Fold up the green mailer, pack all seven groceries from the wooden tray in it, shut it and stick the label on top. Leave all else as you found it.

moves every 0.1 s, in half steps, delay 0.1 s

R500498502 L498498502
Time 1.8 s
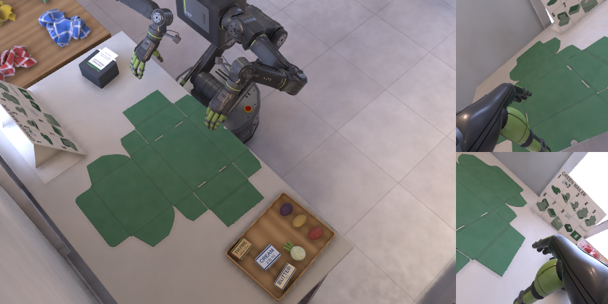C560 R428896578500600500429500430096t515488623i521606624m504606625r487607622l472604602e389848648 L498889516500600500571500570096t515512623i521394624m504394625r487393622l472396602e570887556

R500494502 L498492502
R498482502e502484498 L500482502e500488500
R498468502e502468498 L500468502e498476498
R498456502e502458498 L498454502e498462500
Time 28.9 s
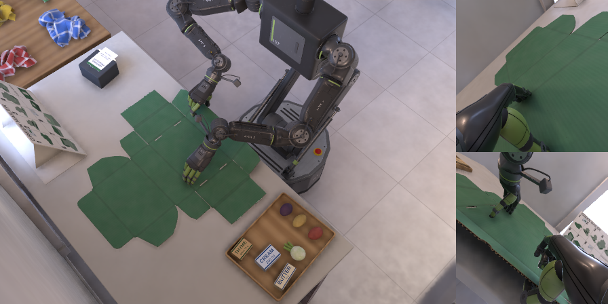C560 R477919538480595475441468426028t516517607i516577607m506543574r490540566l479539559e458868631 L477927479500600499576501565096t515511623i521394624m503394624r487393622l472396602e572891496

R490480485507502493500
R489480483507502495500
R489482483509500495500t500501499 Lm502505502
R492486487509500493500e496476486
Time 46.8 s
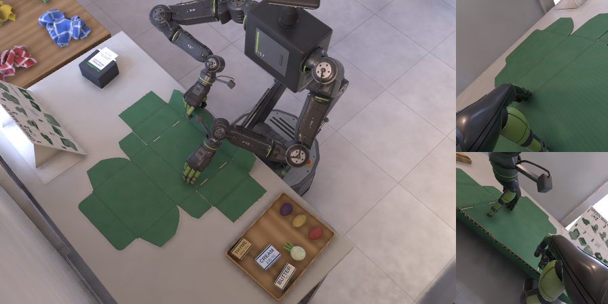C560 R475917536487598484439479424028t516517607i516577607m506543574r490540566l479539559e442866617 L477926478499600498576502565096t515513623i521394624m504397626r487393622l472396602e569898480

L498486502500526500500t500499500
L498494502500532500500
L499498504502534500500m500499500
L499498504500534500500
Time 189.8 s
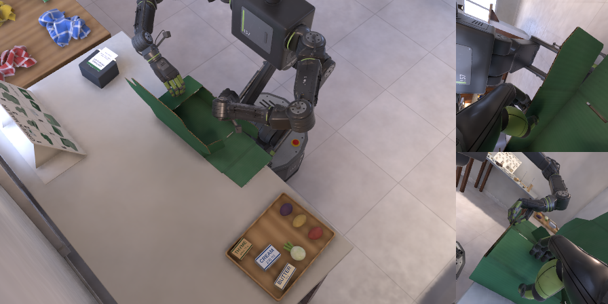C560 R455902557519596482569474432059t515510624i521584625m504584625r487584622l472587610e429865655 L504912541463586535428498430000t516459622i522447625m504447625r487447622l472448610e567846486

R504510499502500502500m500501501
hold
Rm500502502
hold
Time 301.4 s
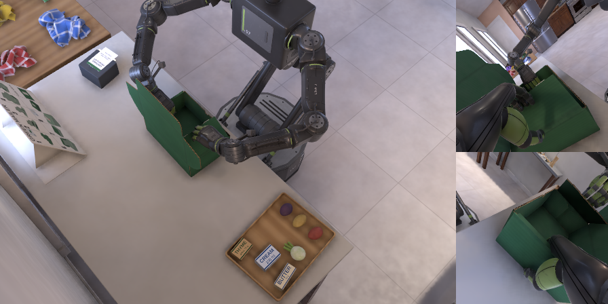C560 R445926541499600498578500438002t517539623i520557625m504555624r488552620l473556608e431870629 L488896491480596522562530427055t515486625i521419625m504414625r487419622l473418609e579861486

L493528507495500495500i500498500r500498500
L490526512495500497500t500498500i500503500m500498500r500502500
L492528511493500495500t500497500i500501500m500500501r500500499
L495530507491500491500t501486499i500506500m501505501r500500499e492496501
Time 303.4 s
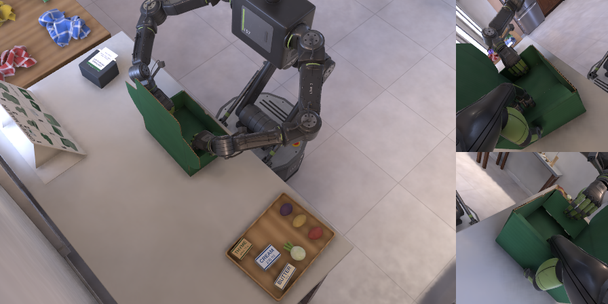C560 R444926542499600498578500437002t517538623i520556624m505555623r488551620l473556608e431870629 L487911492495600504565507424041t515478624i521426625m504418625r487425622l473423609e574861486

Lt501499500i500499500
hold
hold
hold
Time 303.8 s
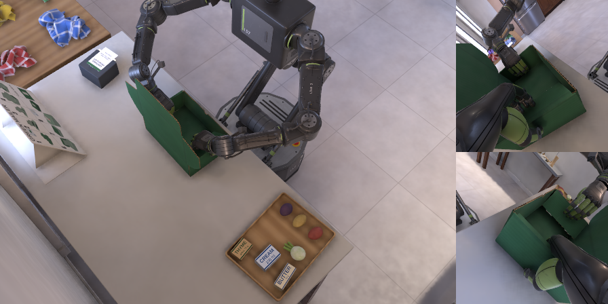C560 R444926542499600498578500438002t517538623i520556624m505555623r488551620l473556608e431870629 L487911492495600504565507424043t515479624i521425625m504418625r487425622l473423609e574861486

hold
L502504502t501496499i500501500
L500510502500500498500t501493499i500503500m500501500
L502512500498500498500
L504512499498500498500
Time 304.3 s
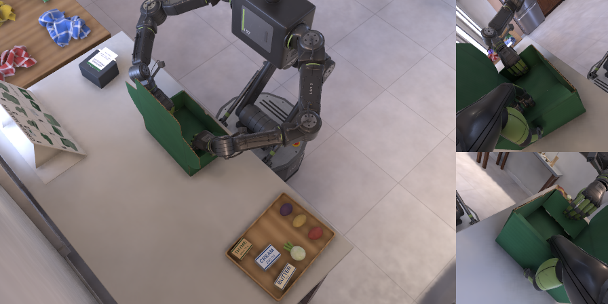C560 R444926542498600498578500438002t517538623i520556624m505555623r488551620l473556608e431870629 L487912492495600504565506424042t515479624i520425625m504418625r487425622l473423609e574861486

L504512497498500498500t500492499i500502500m500501500
L504512497497500496500i500503500r500501500
L505510495497500496500m500501500l500501500
L505510495498500498500t500494499i500504500m500502500
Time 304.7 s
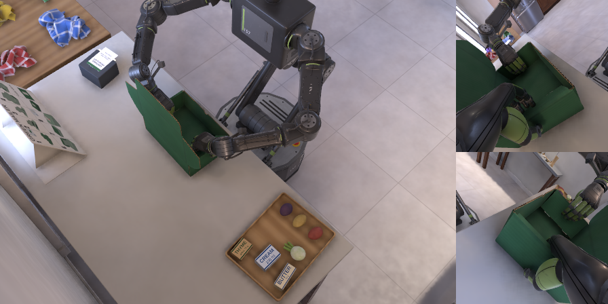C560 R444926542498600498578500438002t517538623i520556624m505555623r488551620l473556608e431870629 L488914491497600503565504424037t516475624i521427625m504419625r487426622l473423609e574862486

L505508495498500498500t501493499i500505500r500501500l500502500
L507506495498500498500i500506500m500502500
L505504495498500498500t501493499i500506499m500503500r500502500l500502500
L505504495498500498500t500492499i500507499m500503500r500502500l500502500
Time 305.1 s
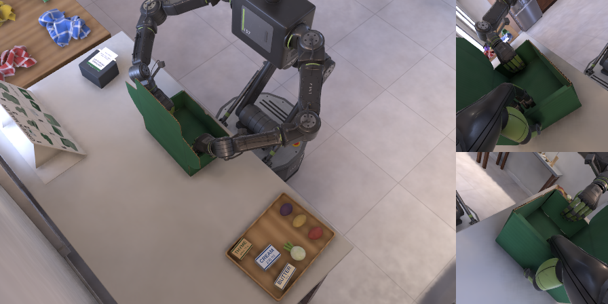C560 R444926542499600498578500438002t517538623i520556624m505555623r488551620l473556608e431870629 L488915490498600502565502424031t516471623i521429625m504421625r488427622l473425609e574862486

L505502495498500498500t500491498i500508498m500504499r500503500l500502500
L505502495498500498500t500491498i500509499l500502500
L506500497t501491498i500510498m500504500r500503500l500503500
Lt501491497i500510498m500503500
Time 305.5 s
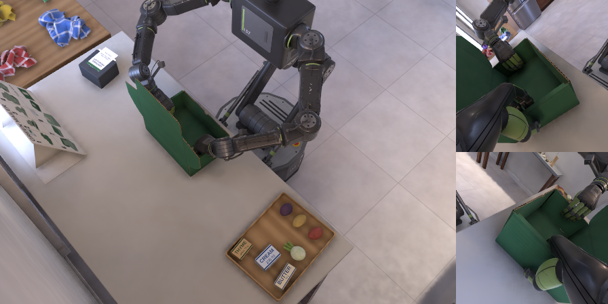C560 R444926542499600498578500438002t517538623i520556624m505555623r488551620l473556608e431870629 L489915489499600500565501424023t516466623i521432625m504425624r488430622l473427609e574862486

Lt501490497i500511497m500504500r500502500l500503500
Lt501489497i500513497r500502500
Lt501488496
Lt501486495i499515496m500502500r500503500l500501500
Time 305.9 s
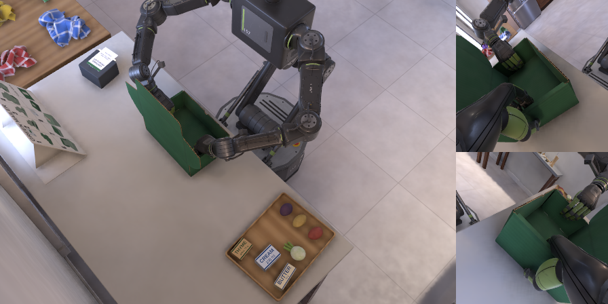C560 R444926542499600498578500438002t517538623i520556624m505555623r488551620l473556608e431870629 L489915489499600500565500424019t516465623i521433625m504429624r488432622l473431609e575861486

Lt501484494i499516495m500503499l500502500
Lt501483494i499517495r500504499
Lt502482493m500502499r500505499
L500500500t502480492i500518494
Lt502479492i500519494m500502500
Rt500538478m500496499r501494497 Lt502478491m500503500r501505499
Lt502476490i499520493l500501500
hold
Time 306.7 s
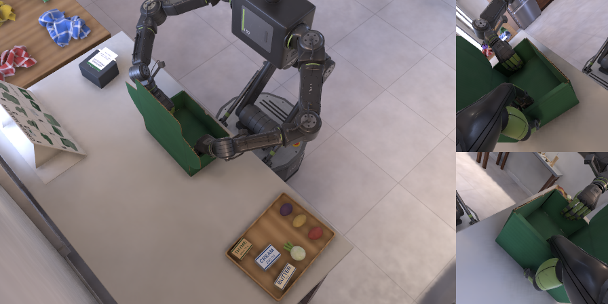C560 R444926542499600498578500438002t517538623i520556624m505555624r489551620l473556608e431870629 L489915489499600500565500424016t516465623i521434625m504432624r488434622l473433609e575861486

Rr500495498
hold
L502498500503500504500
Rr501494497 L502496498507500507500
L502496498512500510500
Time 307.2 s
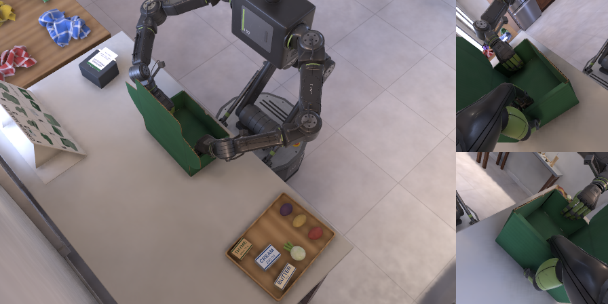C560 R444926542499600498578500438002t517538623i520556624m505555624r488552620l473556608e431870629 L490915489498600501565503424016t516464623i521434625m504433624r488434622l473433609e575862486

L502498500514500510500t502476490i499521493r500505498
L502498500514500512500
L502498500514500512500
L502496500514498512500e508508501
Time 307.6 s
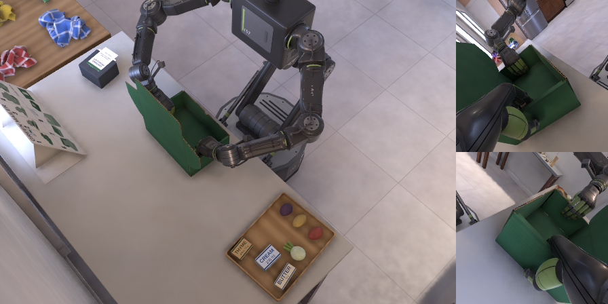C560 R444926542498600498578500438002t517538623i520556624m505555624r488552620l473556608e431870629 L490915489490599511564515425015t515464623i520435625m504433624r487434622l473433609e577865487

L502498500512498510500
L502498500509500509500
L502498500507500507500
L500498502505500505500
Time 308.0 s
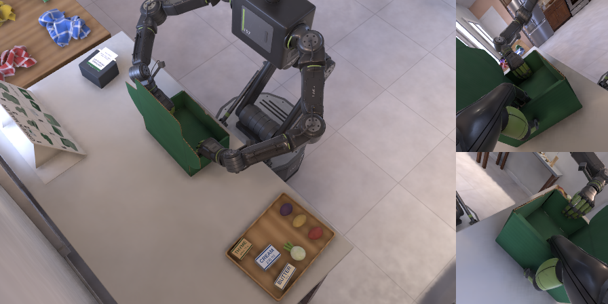C560 R444926542499600498578500438002t517538623i520556624m505555624r488552620l473556608e431870629 L490915489483597519563525426014t515463623i520435626m504433624r487434622l473433609e579867487

hold
hold
L491494509498500498500t501487495i500512496m500501500r500502499
L484492515495500495500t500499500i500501500m500501500r500501500
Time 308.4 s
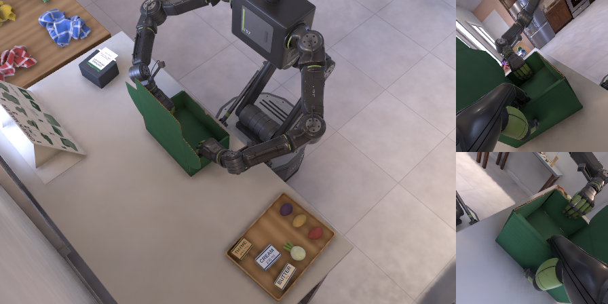C560 R444926542498600498578500438002t517538623i520556624m505555624r488552620l473556608e431870629 L490915489482596520563527427015t515464623i520435625m504433624r487434622l473433609e579867487

L484500517491500491500t500501500i500497500m500498500r500498500l500498500
L488514516486500486500t500501499i500494500m500495500r500495500l500495500
L492520511481500485500t500499499i500494500r500494500l500495500
L493524509484500486500t500494499i500499500m500501500r500499500l500499500
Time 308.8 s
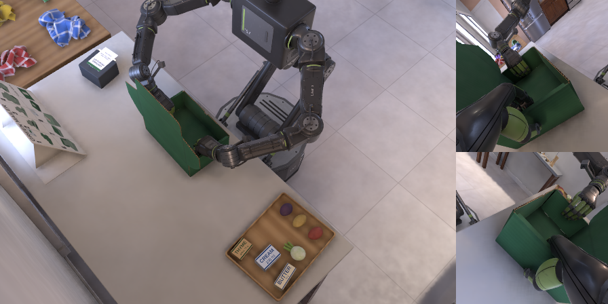C560 R444926542498600498578500437002t517538623i520556624m505555624r488551620l473556608e431870629 L488916490490599511565515425027t515473624i520431625m504430624r487431622l473430609e577865487

L497518507488500490500t500494499i500499500m500501500r500498500l500499500
L501512504t501493499i501503499m500499501r500504500l499502500
L502508502t502481495i501509498m500501500
L506506499502500502500t504469489i500516496m500505499
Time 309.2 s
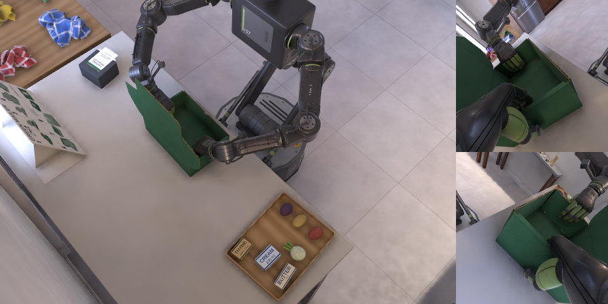C560 R444926542498600498578500437002t517538623i520556624m505555624r488551620l473556608e431870629 L488918490495600504565506424029t515474624i521430625m504429624r487431622l473430609e574864487

L508504499505500503500t506457479i499522493m500510497r501506498
L506502499507502505500t506459479r501506498
Rt501538478m500495498 L504502499507502505500t506460479i499522492m501509497r501507498l500503500
L504502499507500505500i500523491
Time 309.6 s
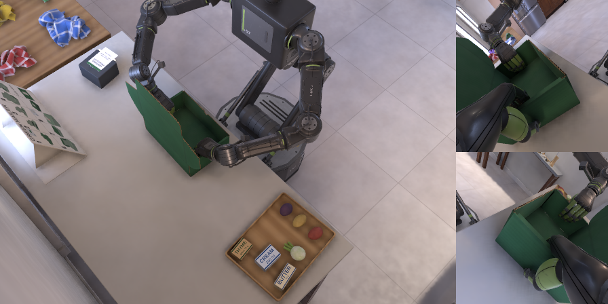C560 R444926542498600498578500438002t517538623i520556624m505555624r488551620l473556608e431870629 L489919489492599508565511424018t515466623i520434625m504433624r488434621l472431609e576865487

L504500499505500505500
L502500502505500503500t506464480m500509497
Lr500506498
hold
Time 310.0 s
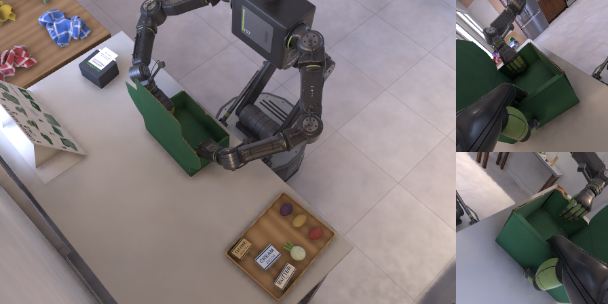C560 R444926542498600498578500438002t518538623i520556624m505555624r488551620l473556608e431870629 L490919489489599511564515425013t515463622i521436624m504435623r488435621l472433609e577867487

hold
hold
hold
hold
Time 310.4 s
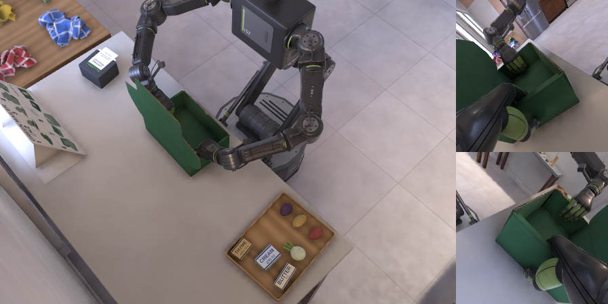C560 R444926542498600498578500438002t518538623i520556624m505555624r488551620l473556608e431870629 L490919489489599511564515425009t515462621i521438623m504437623r488437620l472433609e577867487

Lt505467482i499518493r500504499
hold
hold
hold
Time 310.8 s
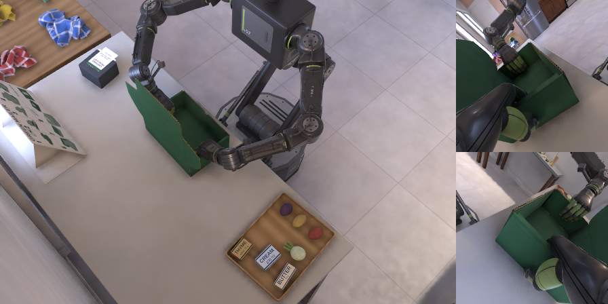C560 R444926542498600498578500438002t518538623i520556624m505555624r488551620l473556608e431870629 L490919488490599511564515425008t515462621i520439623m504438622r487438620l472433609e577867487

Lr501504499
hold
hold
Lr500504499
L495498509t503481492i500509497m500502499r500502500
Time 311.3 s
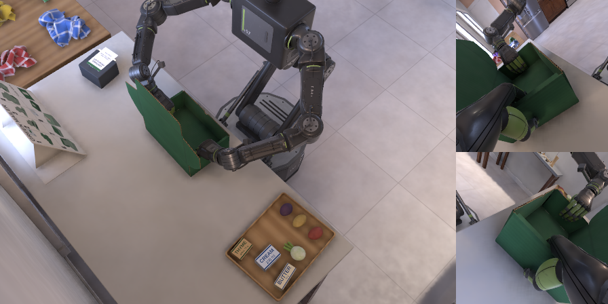C560 R444926542498600498578500438002t518538623i520556624m505555624r488551620l473556608e431870629 L490919488490599511564515425007t515461621i520440623m504438622r488438620l472433609e577867487

L492500513498500498500t500498500i500501500m500501500r500501500
L490504516495500497500t500502500i500498500m500498500r500498500l500498500
L490510514495500495500
L492518511495502495500
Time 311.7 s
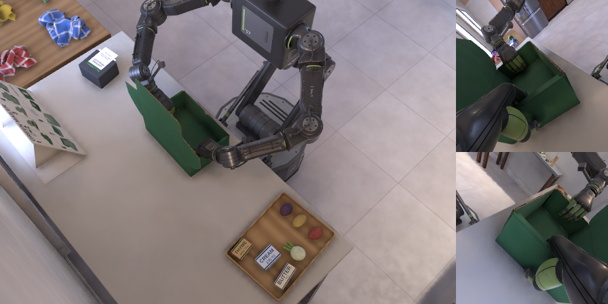C560 R444926542498600498578500438002t518538623i520556624m505555624r488551620l473556608e431870629 L489919489491599509565513425013t514468623i520440623m504438622r488438620l472433609e577866487

L495520507493502495500i500501500m500501500l500499500e488496500
L499518506493500495500t501500501i501495502m500495503r500500501l500503500
L499510506t501494499i501498501m500497502
L501504504500500500500t502483496i500503500m500499501
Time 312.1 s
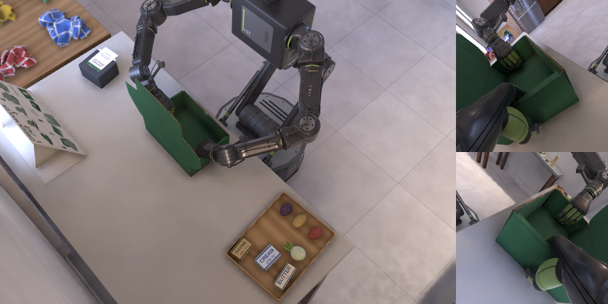C560 R444926542498600498578500438002t518538623i520556624m505555624r488551620l473556608e431870629 L488923490495600505565507424021t514472624i521436624m504435624r488437621l472433609e575866487

L504502499502500502500t504468488i499513496m500506498
L504500499504500501500t504467486i499514495m500507498
L502498502505500503500t506463480i500514494m500508497
L501498504505502503500t506464480i500516493
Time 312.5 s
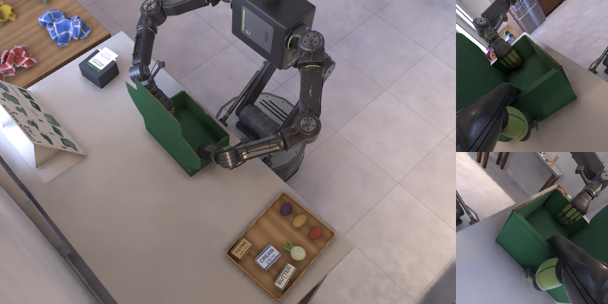C560 R444926542498600498578500438002t518538623i520556624m505555624r488551620l473556608e431870629 L489923489494600506565509425009t515464622i520440623m504439623r488437621l472435609e575866487

L501498506505502503500t506464480i499520492m501508498r500503500l500503500
Li499519492m501508498
Lr500503500
L495496507t506466481i501519491m500507497l500503499
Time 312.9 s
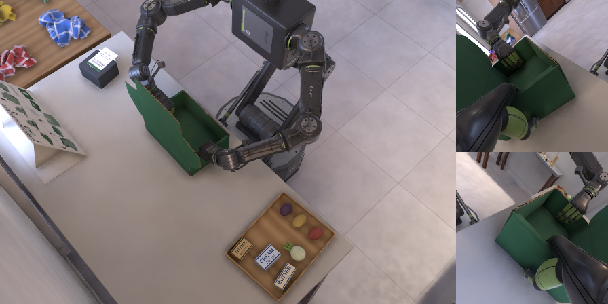C560 R444926542498600498578500438002t518538623i520556624m505555624r488551620l473556608e431870629 L490923488492599508565511425003t515460621i521442623m505441623r488439621l472437609e576867487

hold
hold
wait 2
R500504502t500523490i499488495m500497499r500497499
R498498502t500502500i500499500m500499500r500499500 L499498506
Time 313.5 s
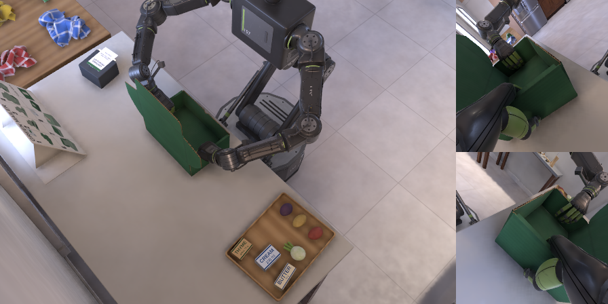C560 R444926542498600498578500438002t517538623i520556624m505555624r488551620l473556608e431870629 L490923488492599508565512425003t518461622i528443623m504442623r488440621l472440608e576867487

R498492502t500498500i500502500m500502500r500502500l500502500 L499500506498502498500
R498484502t500500499i501500500m500501500r500501500l500501500 L499504506495500495500i492520490l501501500
R500462502t500499499i500502500m500503500r500503500l500503500 L499506504493500493500
R502440502t500498499i500504500m500504500r500504500l500505500 L500508502491502491500
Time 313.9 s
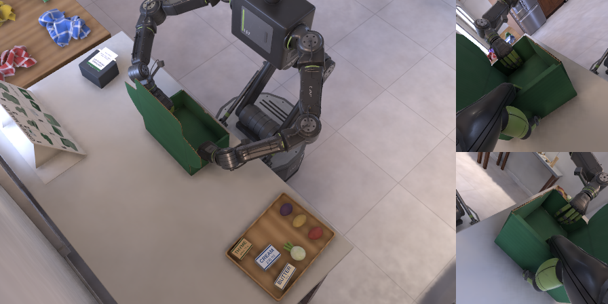C560 R443925542499600498578500438007t518535624i520558625m505556624r488553620l473557608e431869629 L489924489493600507565509425003t519460622i527442624m504441623r488440621l473439608e576867487

R502424502t498485500i500516500m500515500r500516501l500512501 L498512502488502490500t502468481m500508496r500506498
R500420502t497484500i500513500m499514500r500514501l500512501e492460501 L498516502488500490500
R498422502t497487501m499511501r500511501l500512501 L500518500491500493500
R498430500t499496501m499505501r499508500l500508500 L500522500493500495500
